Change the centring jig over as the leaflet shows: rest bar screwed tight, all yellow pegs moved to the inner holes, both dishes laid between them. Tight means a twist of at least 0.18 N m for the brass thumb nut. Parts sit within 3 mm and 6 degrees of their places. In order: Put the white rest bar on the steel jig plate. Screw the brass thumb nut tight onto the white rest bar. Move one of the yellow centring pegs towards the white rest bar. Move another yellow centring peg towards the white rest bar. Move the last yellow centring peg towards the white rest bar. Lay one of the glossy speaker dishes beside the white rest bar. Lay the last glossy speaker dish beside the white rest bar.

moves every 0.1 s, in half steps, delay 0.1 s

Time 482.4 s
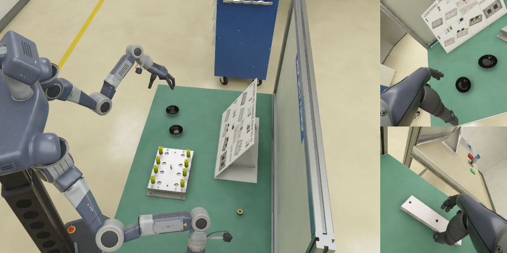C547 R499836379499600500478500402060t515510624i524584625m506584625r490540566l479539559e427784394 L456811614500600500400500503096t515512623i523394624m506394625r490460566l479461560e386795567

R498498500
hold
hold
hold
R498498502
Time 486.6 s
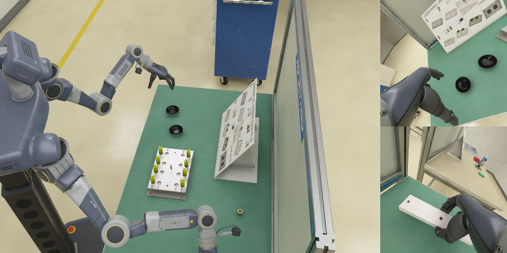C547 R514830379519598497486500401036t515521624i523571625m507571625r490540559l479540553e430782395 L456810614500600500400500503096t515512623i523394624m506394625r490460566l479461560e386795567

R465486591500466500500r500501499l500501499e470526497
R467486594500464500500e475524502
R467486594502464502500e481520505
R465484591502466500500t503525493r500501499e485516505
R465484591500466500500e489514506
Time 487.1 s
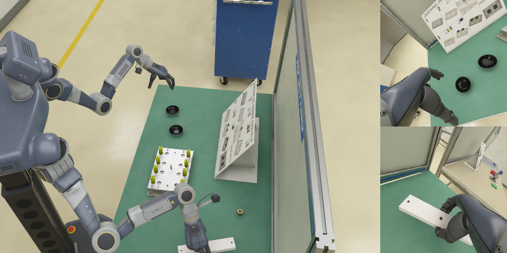C547 R504825407518598504522500403035t515521624i523571625m507571625r490541557l478541551e420790394 L456810614500600500400500503096t515512623i523394624m506394625r490460566l479461560e386795567

R467486592500466500500e494510509
R467486592500466500500e500506510
R465486591500464502500e504506511
R467486592502464500500e508504514
R467488592502466500500e511502516
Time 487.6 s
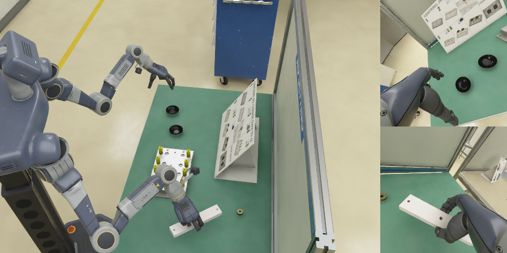C547 R495822433516598509554499416035t515521624i523571625m507571625r490542556l478541551e420792397 L456811614500600500400500503096t515512623i523394624m506394625r490460566l479461560e386795567

R465492591500466500500e515502519
R465496593500466500500e516502521
R467496594502466500500e520500524
R467496592502466500500e522498526
R467498592500464500500e523496529
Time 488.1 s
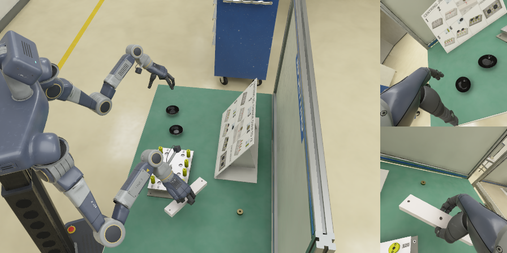C547 R487820457512598514576500435035t515521624i523571625m507571625r490542556l478541551e423792401 L456810614500600500400500503096t515512623i523394624m506394625r490460566l479461560e386795567

R467498592500464500500e525496531
R467496592502466500500e528494534
R465496591502466500500e528492538
R465498591500466500500e527492540
R467500590500466500500e527492543
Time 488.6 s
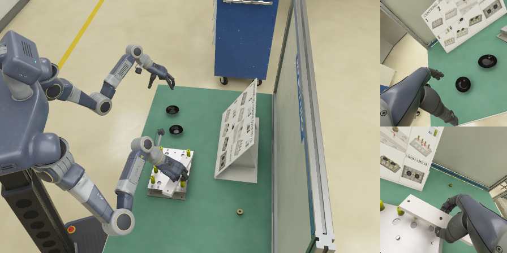C547 R477820486506598517594500467035t515521624i523571625m507571625r490542556l478541551e432791413 L456810614500600500400500503096t515512623i523394624m506394625r490460566l479461560e386795567

R471504578502474500500e523494541
R476510563502482500500e516496537
R485522540e504502525
R491526519e496506513
R495518503
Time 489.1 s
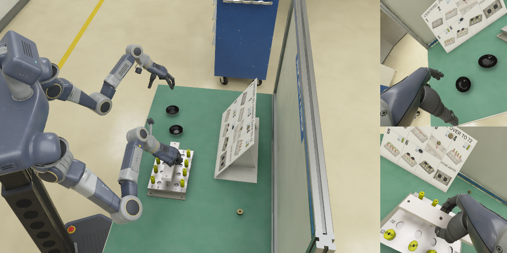C547 R471824503503598518599500484035t516521624i523571625m507571625r490542556l478541551e435790421 L456810614500600500400500503096t515512623i523394624m506394625r490460566l479461560e386795567

hold
hold
R498496498
hold
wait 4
R499498496502500498500
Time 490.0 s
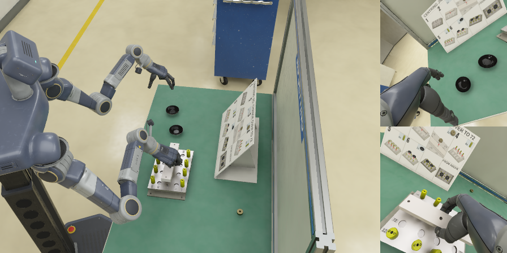C547 R471826504503598518599500484035t516521624i523571625m507571625r490542556l478541551e434791421 L456810614500600500400500503096t515512623i523394624m506394625r490460566l479461560e386795567

R499500494504498499500
R499502494
R499502496502500500500
R498502498
R498506498
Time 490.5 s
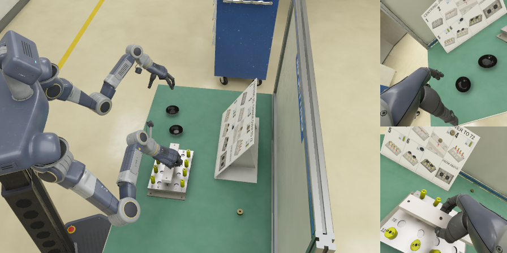C547 R471827503503598521599500485035t516521624i523571625m507571625r490542556l478541551e433792420 L456810614500600500400500503096t515512623i523394624m506394625r490460566l479461560e386795567

R498508498
R498508498
R498508498
R498508498
R498508498
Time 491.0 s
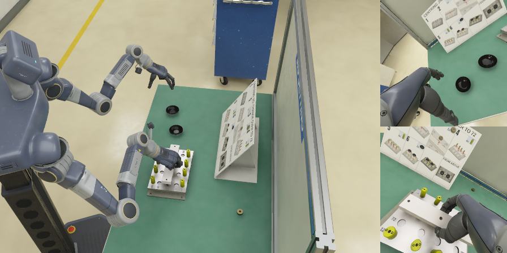C547 R471830503503598521599500485035t516521624i523571625m507571625r490542556l478541551e432793419 L456810614500600500400500503096t515512623i523394624m506394625r490460566l479461560e386795567

R498508498
R498508498
R498508498
R498506498
hold
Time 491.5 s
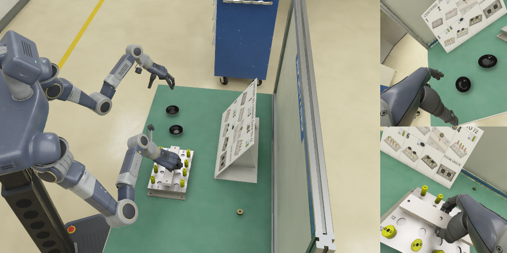C547 R471832503503598521599500485035t516521624i523571625m507571625r490542556l478541551e431794419 L456810614500600500400500503096t515512623i523394624m506394625r490460566l479461560e386795567

hold
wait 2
R498500498500498500500
R498502498
R498506498
R498508498
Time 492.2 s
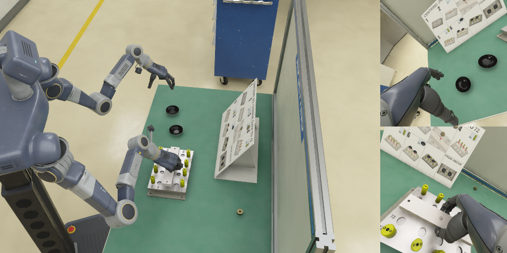C547 R471833503502598521599501485035t516521624i523571625m507571625r490542556l478541551e430794419 L456810614500600500400500503096t515512623i523394624m506394625r490460566l479461560e386795567

R498508498
R498508498e504498501
R498508498
R498506498
hold
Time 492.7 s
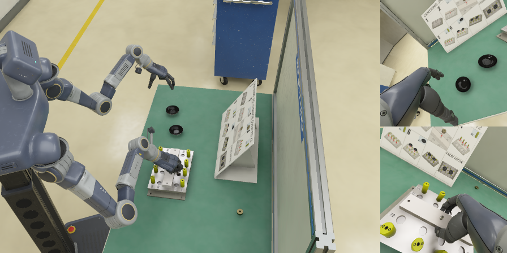C547 R471836503502598521599501485035t516521624i523571625m507571625r490542556l478541551e430794419 L456811614500600500400500503096t515512623i523394624m506394625r490460566l479461560e386795567

Rt502525493i500488497m499488497r499501500
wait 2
Rt501513498i499494499m499494499
Rt500501500i499500500m500500499r501500500
R498496498t500499500i499502500m500502500
R498492498t500498500i500503500m500503500
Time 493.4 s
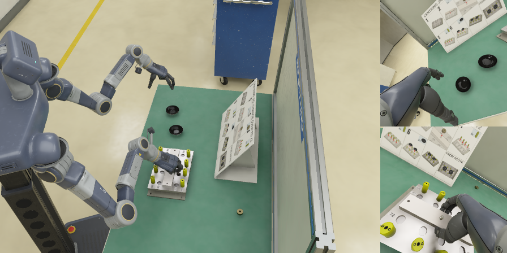C547 R471836503503598520599500485038t516519624i524572625m506572625r490543556l478541551e430794419 L456811614500600500400500503096t515512623i523394624m506394625r490460566l479461560e386795567

R498476498t500497500i500504500m500503500
R501460496t500494500i500506500m500506500r499499502l500499501
R508446491498500500500m500506500l500499504
R519440483t499497500i500504500r500498506l500499503e525474494
R540452471498498500500r500499504l501499506e522472480
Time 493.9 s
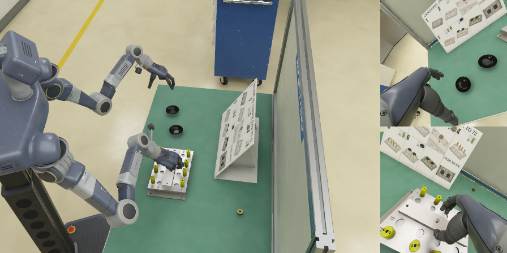C547 R472827502503598520599500485051t516513624i524579625m506579625r490542558l478540553e434791418 L456810614500600500400500503096t515512623i523394624m506394625r490460566l479461560e386795567

R559470456498496500500l501499504e514476468
R571486446496494501500r500500502l501499504e509478463
R578494439494492501500r500500502l500500502e507476463
R581500437494490501500r500500502e506474465
R580502439492490499500r500500502l500500501e507474471
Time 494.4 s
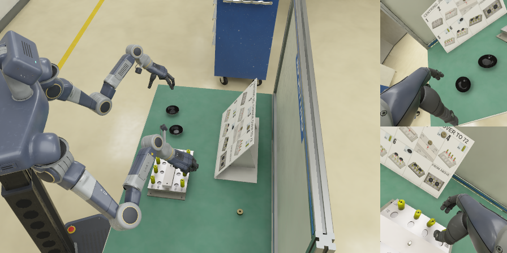C547 R489821490501599516599500490052t515513624i524580625m506580625r490541563l479539559e436785411 L456810614500600500400500503096t515512623i523394624m506394625r490460566l479461560e386795567

R580506439492490499500r500500502e510476479
R580510441492490499500e511476484
R580514439492490499500e512476490
R580516441492490499500e515476497
R580516441492490499500
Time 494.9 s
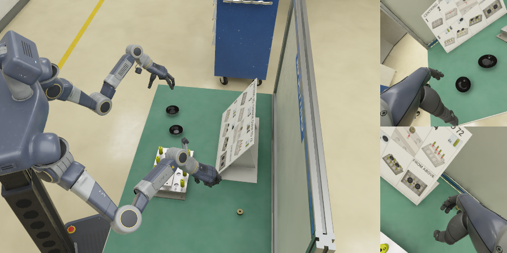C547 R514825472500600508600500501052t515513624i524580625m506580625r490541566l478539560e439777404 L456810614500600500400500503096t515512623i523394624m506394625r490460566l479461560e386795567

R578516441492490499500
R578516441494492499500
R578518443494494499500
R570522450496494499500
R557528457498496498500
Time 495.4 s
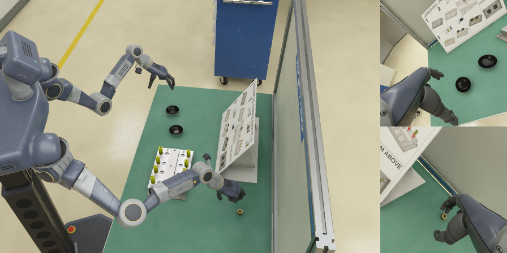C547 R536830455499600501600501509052t515513624i524580625m506580625r490541566l478539560e445771410 L456810614500600500400500503096t515512623i523394624m506394625r490460566l479461560e386795567

R536532472
R515530486498500498500
R503518496
hold
hold
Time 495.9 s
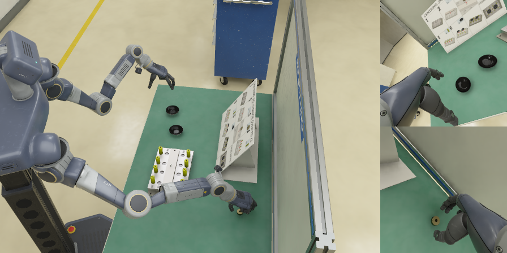C547 R544837450500600500599500510052t515513624i524580625m506580625r490541566l478539560e447772415 L456810614500600500400500503096t515512623i523394624m506394625r490460566l479461560e386795567

hold
hold
R496500501
hold
hold
R496498501
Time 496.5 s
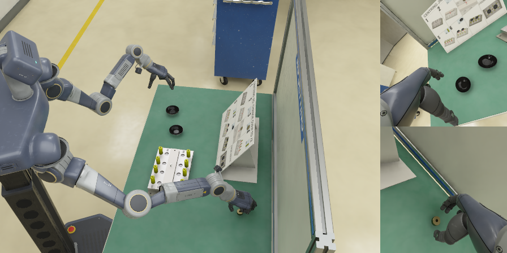C547 R544837450500600500599500510052t515513624i524580625m506580625r490541566l478539560e447772415 L456810614500600500400500503096t515512623i523394624m506394625r490460566l479461560e386795567

hold
hold
R496514499t500505500i500495500m500495500
R498528502
R498530502t500505500i500495500
R498522500t500504500i500495500m500496500
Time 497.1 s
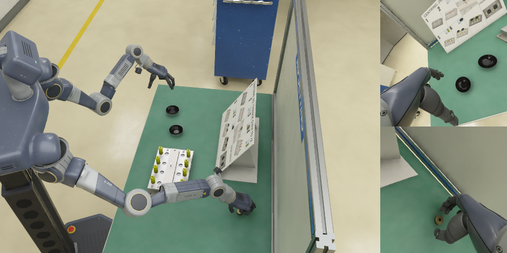C547 R544841451500600500599500510044t515517624i524576625m506576625r490541566l478539560e447773417 L456810614500600500400500503096t515512623i523394624m506394625r490460566l479461560e386795567

R496512499t500504500m500496500
R496504499t500504500i500495500m500496500
Rt500504500i500496500m500496500
Rt500504500i500496500m500496500
Rt500504500i500496500m500496500
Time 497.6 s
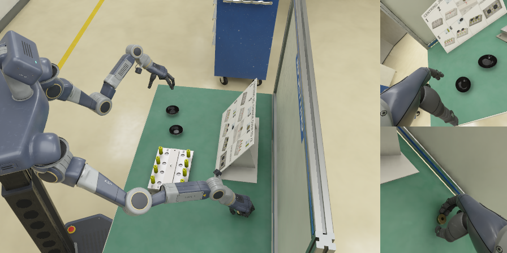C547 R544844450500600500599500510031t515523624i524569625m506569625r490541566l478539560e447774419 L456810614500600500400500503096t515512623i523394624m506394625r490460566l479461560e386795567

Rt500504500i500496500m500496500
Rt500505500i500496500m500496500
Rt500505500i500496500m500496500
Rt500505500i500495500m500496500
Rt499500500i499500500m500496500
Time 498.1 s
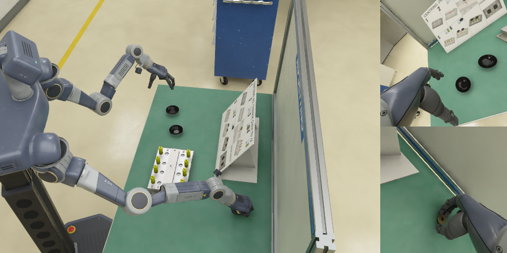C547 R544844451500600500599500510021t515528625i524564625m506564625r490541566l478539560e447774419 L456810614500600500400500503096t515512623i523394624m506394625r490460566l479461560e386795567

Rt500504499i499499500m500499500
Rt501509498i499497499m500498499r500500498l501500498
R496496499t501508498r500500497
R496482499l501500497e505488495
R494464501500498500500t500508498i499495498m500496498r500500497
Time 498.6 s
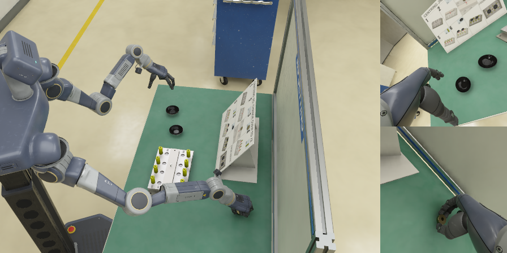C547 R544843450500600500599500510019t515529624i524564626m506564625r490541563l479539558e447773417 L456810614500600500400500503096t515512623i523394624m506394625r490460566l479461560e386795567

R484446509500492500500r500500497l500500497
R470438517500486500500i499495499
R451448532500482500500m500496499r500500497l500500498
R434462547500478502500t501510498m500495499l501501498e484504465
R422474557500476502500i499494498r500501497l501501498e483508468
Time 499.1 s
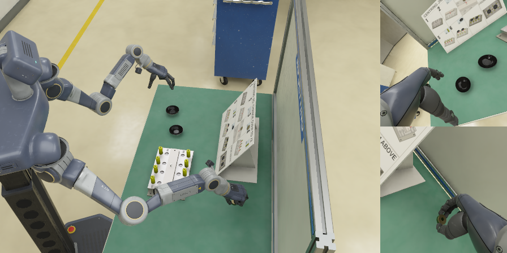C547 R536830456500600500598500522019t515529624i524563626m506563625r490540560l479539554e444772409 L456810614500600500400500503096t515512623i523394624m506394625r490460566l479461560e386795567

R418478558500474500500t501510497m500495498l500501498e482512474
R416482560500474502500e483512483
R416482560502474502500t501511497r499501498l500501499e488510490
R418482560502474502500e491508492
R418482560500474502500e494506497
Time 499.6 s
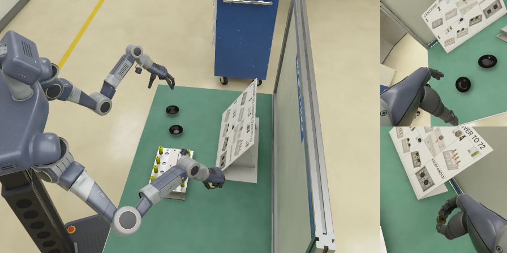C547 R511824474500600500588500547019t515529624i524563625m506563625r490542556l479541552e438776400 L456810614500600500400500503096t515512623i523394624m506394625r490460566l479461560e386795567

R416486562500474500500r500501499l500501499e496506501
R416488560500476500500
R416490560500476502500
R416494560500474502500
R418498560502474500500e505506517
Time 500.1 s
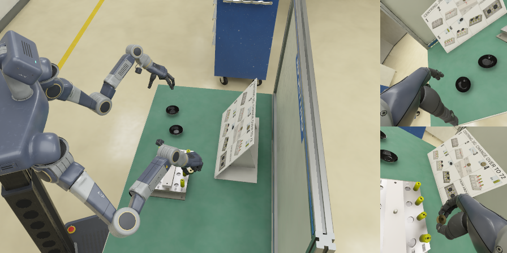C547 R488821491500600499574500567019t515529624i524563625m506563625r490543556l478542551e437778402 L456810614500600500400500503096t515512623i523394624m506394625r490460566l479461560e386795567

R420500559502476500500e509504520
R427506552500478502500e508506522
R439512542500482502500e504508521
R461520525500488500500
R480526511500494500500
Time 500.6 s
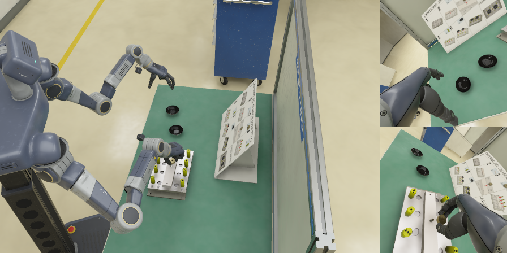C547 R471824504500600500561500579019t515529624i524563625m506563625r490543556l478542551e438780407 L456810614500600500400500503096t515512623i523394624m506394625r490460566l479461560e386795567

R491518504
hold
hold
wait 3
R501498496
hold
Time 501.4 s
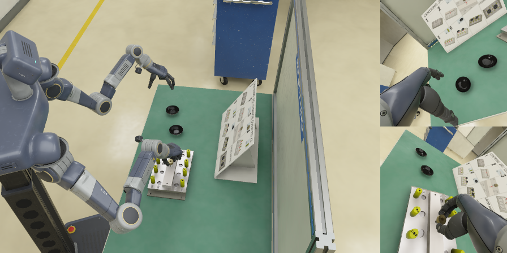C547 R470826505500600500560501580019t515529624i524563625m506563625r490543556l478542551e438781407 L456810614500600500400500503096t515512623i523394624m506394625r490460566l479461560e386795567

hold
Ri500495499
hold
hold
R498500500
R498504502
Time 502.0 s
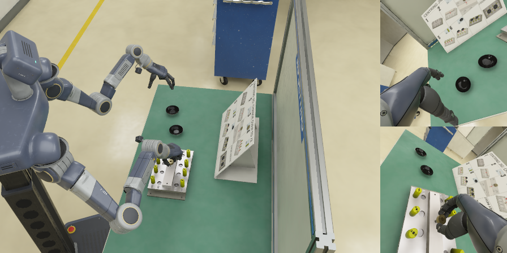C547 R471826504500600500560501580019t515530624i524563626m506563625r490543556l478542551e438781407 L456810614500600500400500503096t515512623i523394624m506394625r490460566l479461560e386795567

R496506501
R496508499
R498508500
R498508500
R498510500
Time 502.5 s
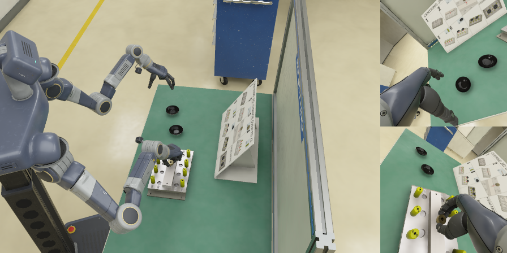C547 R471829505500600500560501580019t515530624i524563626m506563625r490543556l478542551e437783408 L456810614500600500400500503096t515512623i523394624m506394625r490460566l479461560e386795567

R498510498
R498508498
hold
hold
R467500500t501508498i499497499
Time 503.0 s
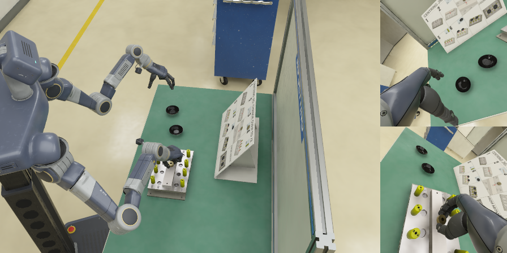C547 R471830505500600500560500580018t515529624i524562625m506563625r490543556l478542551e436783407 L456810614500600500400500503096t515512623i523394624m506394625r490460566l479461560e386795567

R443498500t500503500i500499500m500499500
Rt501497501i500500499m500497499
R487498496t500492501i501504500m500493497e504496499
R512498490t500492500i500505500m499498498e509488496
R523500484t500494500i500506501m500500499
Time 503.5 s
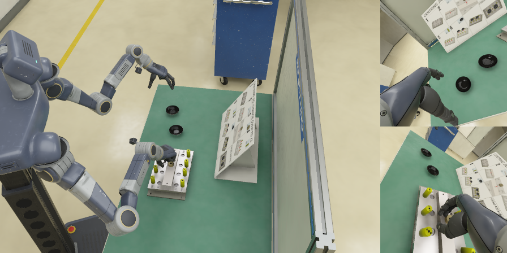C547 R464830506500600500560500580023t515529624i525564625m507569626r490543556l478542551e435785407 L455810614500600500400500503096t515512623i523394624m506394625r490460566l479461560e386795567

R535498476i500505500m499500498r500499504l500498504
R540498469i500504500l500499503 L503498496500502500500
R530500469i499502500r500498507l501498506
R520500471m499495499r500499504l500500503
R511500474i498494499m500499500l500500503
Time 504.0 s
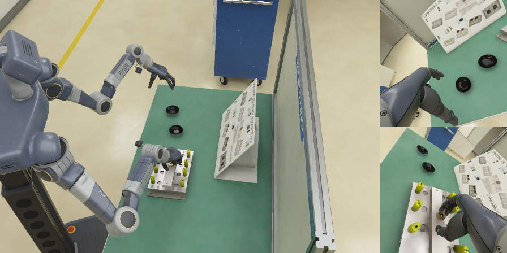C547 R471830501499600500560500580034t515524624i526575626m506570625r490541560l478540555e435783404 L456811614500600500400500504096t515512623i523394624m506394625r490460566l479461560e386795567

R509500481i498492499m500500501r500500502l500500502 L496498497
R517498517i498490499r500500502
R523498553i499491499r500500502
R508498544i500498500r500500502l501500501e525492539
R489498516i501502500e506498509
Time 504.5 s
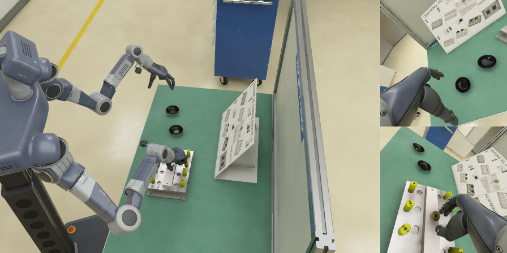C547 R476830505499600500560501580030t515523625i523566625m506570625r490541565l478540558e439781409 L456810614500600500400500504096t515512623i523394624m506394625r490460566l479461560e386795567

R479498504l500499501e498504500
R474498507i501503500l500499501e497506504
R473498513t506503500e499506508
R476498520t507504500e502504513
R484498523t508507499
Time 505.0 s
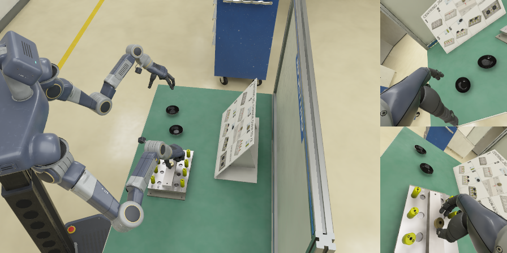C547 R472830507500600499560501580036t511519625i524570625m506570625r490540566l479539560e438782411 L456810614500600500400500504096t515512623i523394624m506394625r490460566l479461560e386795567

R487500518
R468500486t502508499
R448500460t499502500
R470498466t497498500
R501498484
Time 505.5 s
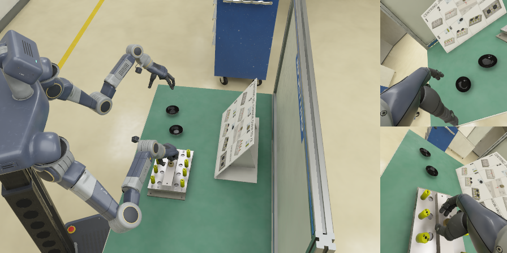C547 R463830506500600500560500580028t518527624i524570625m506570625r490540566l479539560e434786407 L456811614500600500400500504096t515512623i523394624m506394625r490460566l479461560e386795567

R518500491500500500500
R526500489
R535500478m499497499e508484489
R536500470
R526500468m499493498
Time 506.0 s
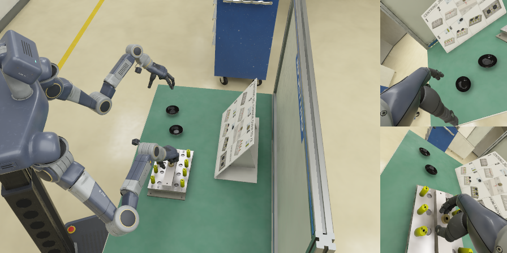C547 R468830504500600500560500580033t515524624i524570625m507574626r490540566l479539560e435784405 L456811615500600500400500504096t515512623i523394624m506394625r490460566l479461560e386795567

R520500471i499497500
R513500474i498493500m500499500
R509500483i498490499m500501500
R516500521i498489499m500502501
R523500553i499491498
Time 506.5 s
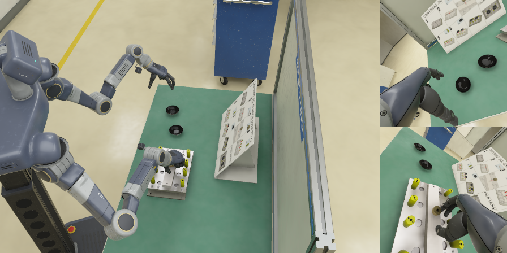C547 R473830498500600500560500580032t515524624i524574626m506568625r490540566l479539560e434782402 L456810614500600500400500504096t515512623i523394624m506394625r490460566l479461560e386795567

R508498544i500499499
R491498517i501503500
R479498504i501504501
R474498507e501502504
R473498515t505503501e504500509
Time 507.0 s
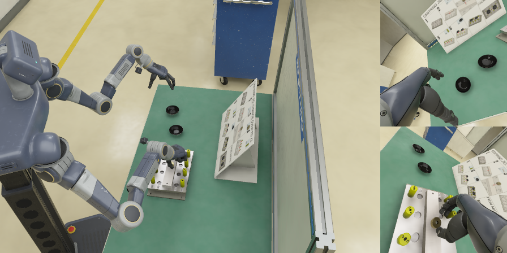C547 R474831506500600500560500580033t511522624i524569625m506570626r490540566l479539560e438782409 L456810614500600500400500504096t515512623i523394624m506394625r490460566l479461560e386795567

R476498520t507504501
R484498523t508507500
R487500518
R468500488t503508499
R448500460t499502500
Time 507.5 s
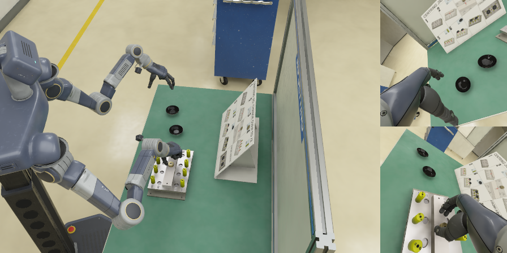C547 R470831511500600500560500580031t518524625i524569626m506570626r490540566l479539560e439783412 L456810614500600500400500504096t515512623i523394624m506394625r490460566l479461560e386795567

R470498466t498499500
R501498484t497497500
R518500491
R526500489
R535500478m499497499e508484489
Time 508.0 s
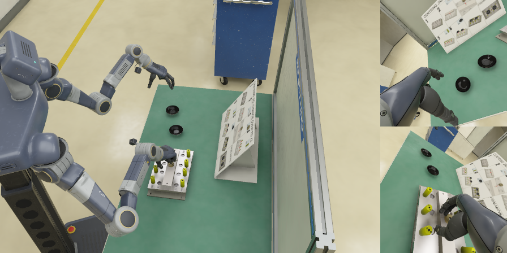C547 R464830505500600501560500580032t516524624i524569626m507572626r490540566l479539560e434785406 L455810614500600500400500504096t515512623i523394624m506394625r490460566l479461560e386795567

R536500470m499495498
R528500471m499493498
R520500471m499494498
R511500474i498494499m500499500
R507500483i498491499m500501501
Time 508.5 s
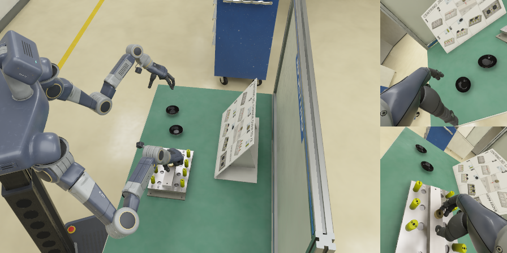C547 R472830499500600500560500580033t515524624i525576626m506568624r490540566l479539560e434782402 L456810614500600500400500504096t515512623i523394624m506394625r490460566l479461560e386795567

R516500521i498490498
R523500553i499491498m500502500
R508498544i500498500
R491498517i501502501
R479498504i501503501
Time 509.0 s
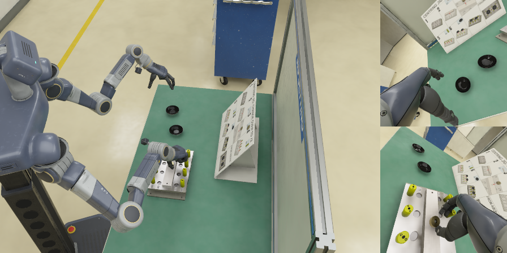C547 R476831506500600500560501580032t513521625i523567625m506570625r490540566l479539560e438782409 L456811614500600500400500504096t515512623i523394624m506394625r490460566l479461560e386795567

R474498507t503503500e501500504
R475498514t505503500
R478498520t506505500i500501500
R484500523t507507499
R491498519t506509499
